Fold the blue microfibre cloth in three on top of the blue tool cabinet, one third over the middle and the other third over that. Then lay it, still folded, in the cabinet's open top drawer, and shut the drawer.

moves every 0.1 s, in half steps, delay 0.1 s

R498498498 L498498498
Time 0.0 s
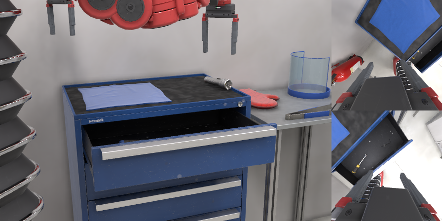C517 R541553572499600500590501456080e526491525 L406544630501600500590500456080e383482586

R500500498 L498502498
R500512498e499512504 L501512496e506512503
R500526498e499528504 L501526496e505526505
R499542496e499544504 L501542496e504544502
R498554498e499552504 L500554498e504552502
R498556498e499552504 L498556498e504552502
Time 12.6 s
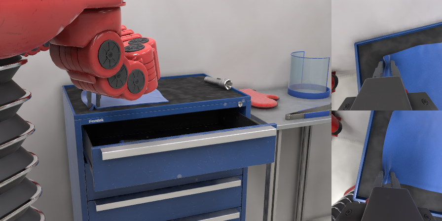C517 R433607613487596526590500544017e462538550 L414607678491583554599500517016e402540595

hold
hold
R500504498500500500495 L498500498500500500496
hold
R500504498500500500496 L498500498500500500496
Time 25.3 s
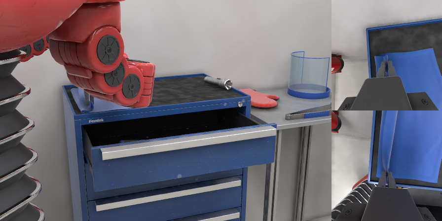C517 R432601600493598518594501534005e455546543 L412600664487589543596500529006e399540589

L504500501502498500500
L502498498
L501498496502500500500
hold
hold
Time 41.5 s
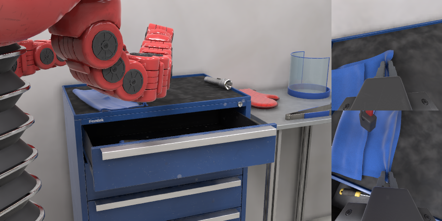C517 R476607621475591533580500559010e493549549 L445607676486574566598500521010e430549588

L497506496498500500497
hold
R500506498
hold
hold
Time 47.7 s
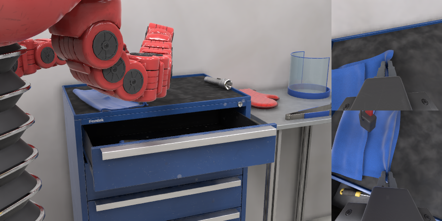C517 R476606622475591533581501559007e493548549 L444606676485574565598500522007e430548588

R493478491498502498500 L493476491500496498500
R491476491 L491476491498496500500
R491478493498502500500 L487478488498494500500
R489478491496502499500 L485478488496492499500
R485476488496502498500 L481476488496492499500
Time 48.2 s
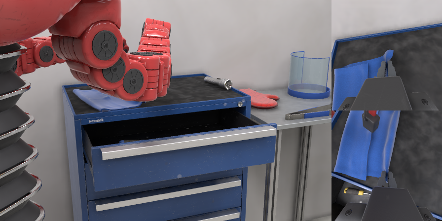C517 R475602620476592532581500558007e491546548 L443602675484575564597500525006e429546588

R479476487496502498500 L482476486496490499500
R476478485496502498500 L478478481496490499500
R472480484496502498500e486478500 L474480481496488499500
R472482484496502498500 L472480482496488499500
R474488483496504498500 L468486480496486499500
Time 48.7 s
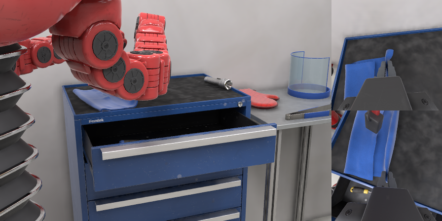C517 R470597618478593530582501557007e488542548 L439597673480577560595499532006e428544588

R472490480496504498500e480486495 L471486478496486499500
R471494478496504498500 L469490478496486499500
R469496478496504498500 L469496476496486499500
R467504476494504497500 L467502478496486498490
R467506478 L464502479496486498500
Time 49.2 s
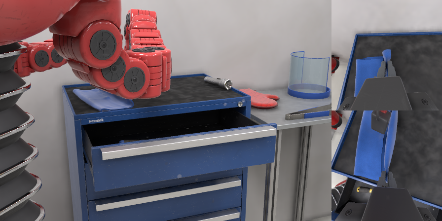C517 R464596615481594528584500554007e484540547 L433595669475579556591500541006e426546587

R469508478496502498500 L466508482494488499500
R472510480496502498500 L470512482496488499500
R474512481496502498500 L476512483496490499500
R480512483 L478512483498490500500
R482512486498502500500 L482508486498494500500
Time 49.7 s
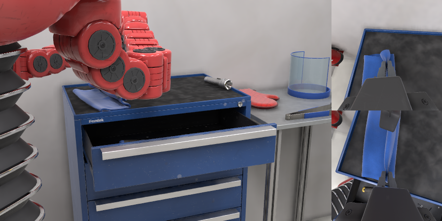C517 R457598611484595526585500553007e479540545 L426598665472581551587499550004e424550586

R485510488 L486506486498494500500
R489508489498502500500 L487506488
R491508491 L489506489500496500500
R491508491 L489508491500496500500
R493506491e490514501 L491508493500496500500
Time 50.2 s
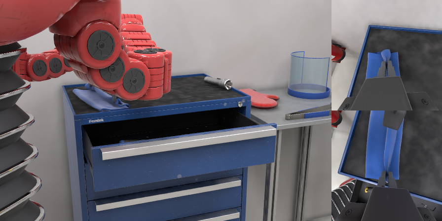C517 R454601609485596524586501551007e477541544 L422600663470582548585500553004e424553585

R493504491 L493506495498496500500
R495504493498502498500e490516503 L495504495
R497504496498502498500
hold
L500496498500498500500
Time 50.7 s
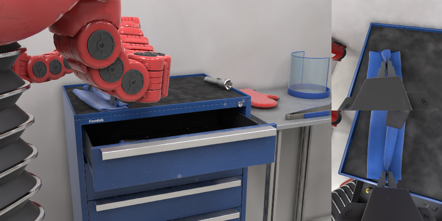C517 R453602607485596524586500551007e475544543 L421602662469583547584500555004e423555585

hold
hold
R500496498503498492500e476514501 L499498496503502492500
R502496498504500486500e452526500 L500498498504506482500
R499494496503500480500e437528500 L497498496505508476500
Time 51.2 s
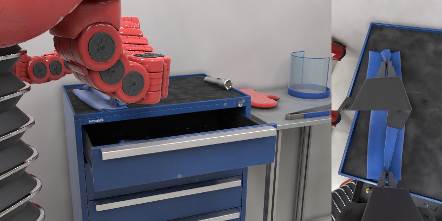C517 R453602608486596524586499551007e474544544 L421602662470583547583499555004e423555585

R501496496503502478500e439522502 L497496496505508474500
R501496496503502476500e443516503 L497498496505508474500
R500494498503502478500e443510501 L498492498507508475500
R499494496503502478500e445510501 L497496496505508474500
R499494496503502478505e447508501 L497494496505508476514
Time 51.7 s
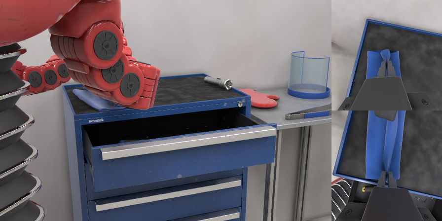C517 R453601608502596527585484550007e459549543 L421601661491585552585479549004e415562581

R497494494500502484500 L497494496504508482507
R495494493499502490516e469506506 L497494496502508488518
R493494491499504494500 L493496493499508494500
R491496491499504496528e473508507 L489496493499506496518
R489496489497504496500 L487494490498506498500
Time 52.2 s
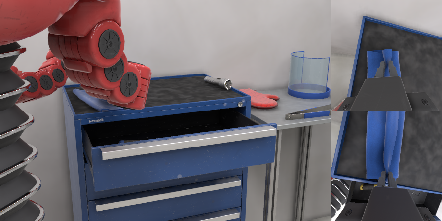C517 R452600607512596526584476549014e452550543 L420601661503584554584469544012e411564580

R487496488497504496517e475504507 L487492490501506496519
R487494488497504496500 L487490490501506496500
R489492489497504496500 L487488490501506496500
R491490491498506500500e503486508 L487486488498508500500
R491488491498510502504e515478510 L489486489496508501504
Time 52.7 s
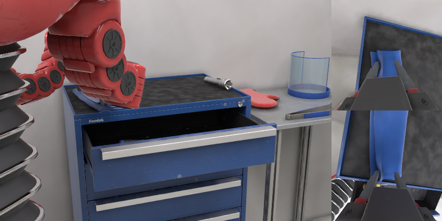C517 R449600605515596524585475547046e447550543 L416600659508584553585467540046e408565579

R493484491498512504500e525472513 L491484489496508501500
R495482491495512505500e524468515 L491482489496508501500
R495476493497512506500e524464515 L491478491498508502500
R495476491497512506504e524464515 L489476493498508504503e483472506
R497474492497512506500e524464515 L489476491498506504500
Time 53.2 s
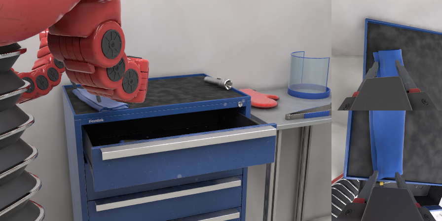C517 R447597604515597520589478540050e451544545 L414597658510586550588469536050e405562580

R497472492495510505500e522462515 L489472491496508503500
R499470494497510506500e520462517 L491472491496508501500e475468507
R499470496497510506500e516462514 L491474491496508501500
R499478496498508504500 L495478493
R501488494498504502504 L497488494500502500505
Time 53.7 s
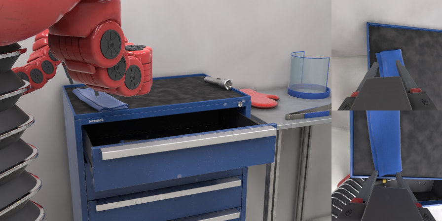C517 R446591603513598517593482533054e455536548 L412592657511587548591472531053e402556581

L501494496500500500500
hold
L501496496500500500497
hold
hold
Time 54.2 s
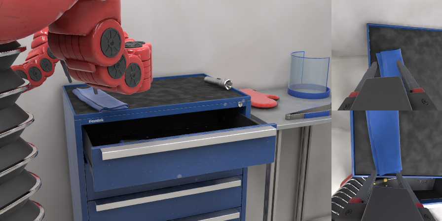C517 R446590603512598515593483532058e456534548 L411591656511588547591472531058e401555581

R500498498
R500498498502500500503
hold
hold
R502498496500500500494
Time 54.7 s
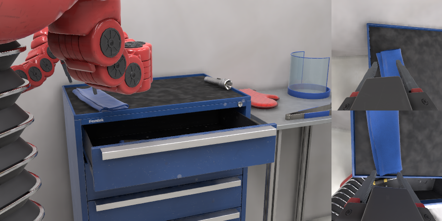C517 R446590603512598516593483532061e456534548 L411591656511588547591472531055e401555581

hold
hold
L502496498
R502498496 L504496501
hold
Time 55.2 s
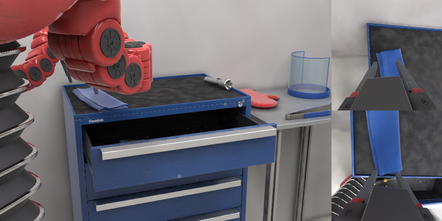C517 R446590603512598516593483532055e456534548 L411590656511588547591472531055e401555581

hold
hold
R502498498500508500504 L502498496500506502504e485490504
R502498502500514502503e504490513 L505498495497514506500
R501500504499522504500e508482517 L505498493497522508500
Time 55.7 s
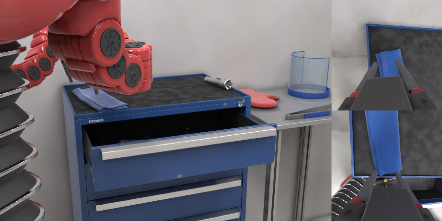C517 R446590604513598515594483528059e456534549 L412591657512588546592473528059e399553582

R503502504499526504500e510474517 L507496493497524508500
R503502504499528504500e508470517 L509496493497528508500e474480513
R503506504499530504504e508472519 L511498493497530510500
R505506507499534506500 L509500493497532510500e461478521
R501500508499536506506e499488520 L511494495497534510503e457464523
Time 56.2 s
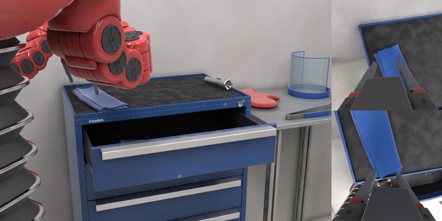C517 R447591605513598512599486510058e457529551 L414591656514590541597480511059e396550583

R503506504499538506500 L509498493495536511500
R501502504499538506500 L511496491495538511505e467458524
R503504504499540506500 L513496490494538513500
R503506506499540506504 L511498489494540513500e479452524
R501508506499540506500 L511498491494540513500
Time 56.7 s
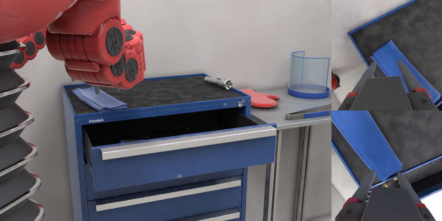C517 R448593607511599508598491481068e456528555 L416591655516593534598489484064e389542587

R501508506499542506500 L511496493495540511504
R501508506499540504500 L511498491497540512500
R503508504501538504503 L513498492498538512500
R501508504501536504500 L511500491500536514500
R501508504503534504500 L513498494502536514503
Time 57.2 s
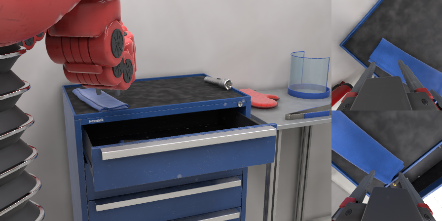C517 R448595609508600504588495452071e455529559 L419592654516595526589497455068e388534591

R501510504502534502500 L515496494502536514500
R501510504502532502503 L515498494502534514500
R501510504502532502500 L515500492500534512500
R502510502504530502500 L511500493500532512503
R500510500504528502500e501494504 L511500493500530512500e521494507
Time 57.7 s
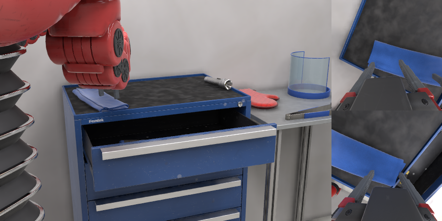C517 R448598611507600503571497430074e454530561 L422592653512597522572507431074e393529592

R502510500504528502500 L509500493500528512500e523504507
R502508498501526504500 L511500491501526510500
R501510496501524504505e503504504 L509502493501524508500
R502506498502520502500 L506500497501522508500e516498504
R502504496502518502500 L504500497501518508505
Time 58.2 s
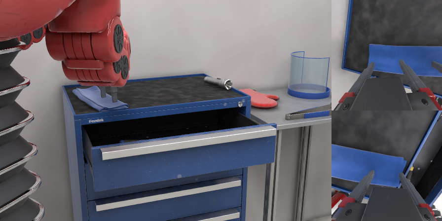C517 R448600612505600503558500418074e454531561 L424592653510597521558511419074e396529593

L505502495501512506500
R502498496 L502496496
R502498496500502500500 L501496494500502500497
L499496496
hold
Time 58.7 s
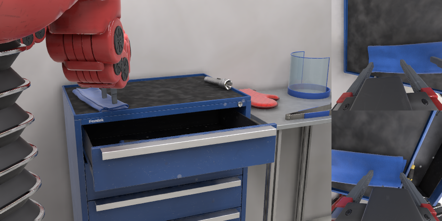C517 R448601612505600503552500415079e455532561 L424593652508598520552513416077e397529593

hold
hold
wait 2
R499498494
R499498492 L501498494
hold
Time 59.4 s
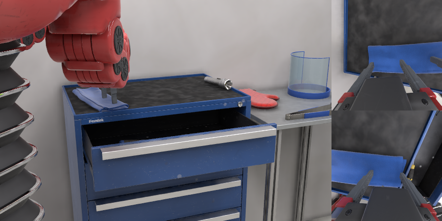C517 R448601612505600503552500415079e455532561 L424593653509598520552513416076e397529593

hold
hold
hold
hold
R502500498
R502504498
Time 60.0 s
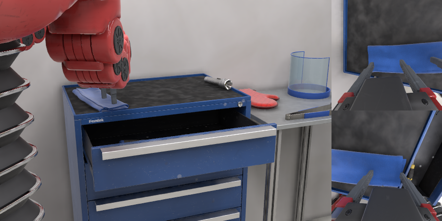C517 R448601611505600503552500415079e455533561 L424593652509598520552513416076e397529593

R502510498
R501514496
R501516496
R501514496
R501512496
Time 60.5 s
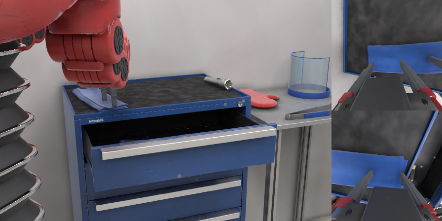C517 R448604612505600503552500415079e454533561 L424593652509598520552513416076e397529593

R500510498502500500496
hold
hold
L500498498
hold
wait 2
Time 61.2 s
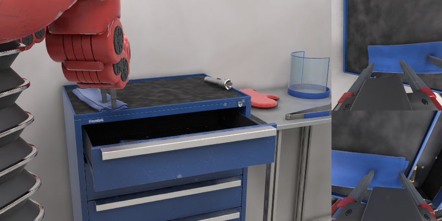C517 R448606612505600504552501415075e454535561 L424593652509598520552513416076e397529593

R502500496500500500504
hold
hold
R501500496500500500497
hold
hold
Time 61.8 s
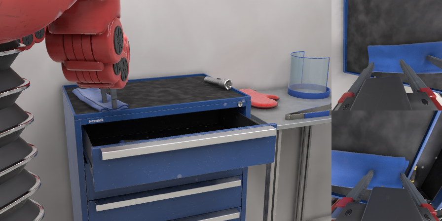C517 R448606612505600503552501415076e454535561 L424593652509598520552513416076e397529593

R503502494500500500496
R503504494500500500490
hold
R503502492500500500497
hold
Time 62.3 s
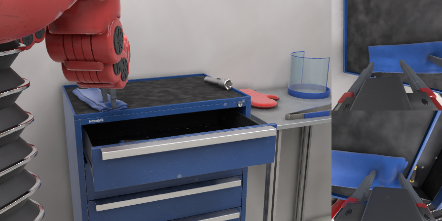C517 R448606612505600503552501415064e455535561 L424593652509598520552513416076e397529593

R505502491500500500494e506500499
Re508488499
R505502489500500500495e510480499
R508502487
R508502485498500500495
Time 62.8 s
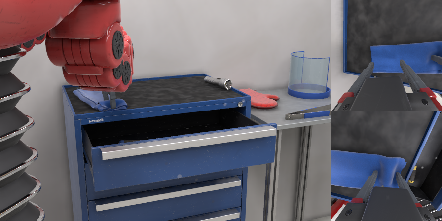C517 R448606612505600504552501415054e456534560 L424593652509598520552513416076e397530593

R506502485
R506500487498500500495
R508500487
R508502487500500500495
R508502487
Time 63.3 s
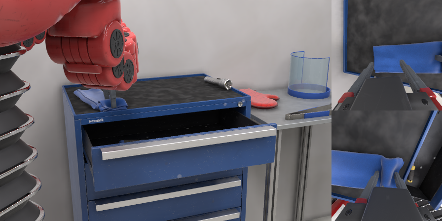C517 R449606610505600504553501415044e458533559 L424593652509598520552513416076e397530593

R508502487500500500495
R506502487
R506502487498500500495
R505502489
R503502488498500502495
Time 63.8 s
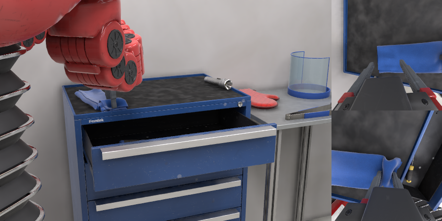C517 R451606608505600504553501415031e460534558 L424593652509598520552513416076e397530593

R505502489
R505502491500502500493
R507502491
R505502491500500500490
hold
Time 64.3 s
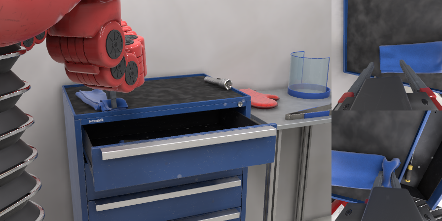C517 R451606607505600504552501415018e461535557 L424593652509598520552513416076e397530593

R505502493
hold
hold
R503502494500502500490
hold
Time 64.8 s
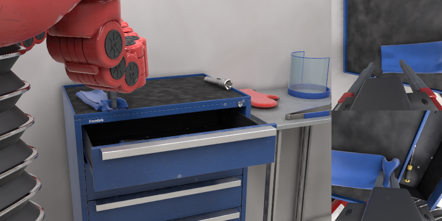C517 R451606607505600504553501415018e462536556 L424593652509598520552513416076e397530593

R505504495500500500492
R505502493498500500492
R505502493498500500492
R503502494
hold
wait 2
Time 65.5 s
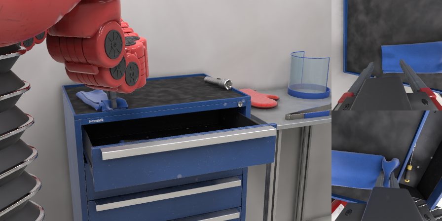C517 R452606606505600504553501415016e462536556 L424593652509598520552513416076e397530593

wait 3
L503504492
L505512489496500499500
L510518485494500499500
L512520483490502497500
L515522480490502497500
L512526481488502497500
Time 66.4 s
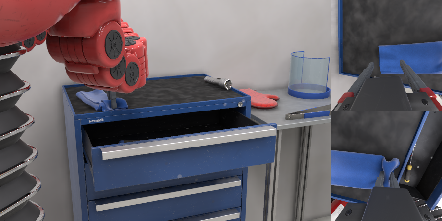C517 R452606606505600504553501415016e462536556 L426596651509598517552510415076e398531593

L506526485488500498500
L506524487488502498500
L507522489
L507518491496500498500
L503518492
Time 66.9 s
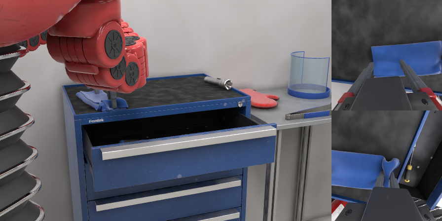C517 R452606606505600504553501415016e462536556 L428602648511599508551501414076e400532596

L501516494
L501514496500500500500
L500510498
L501506496
L501504494498500500500
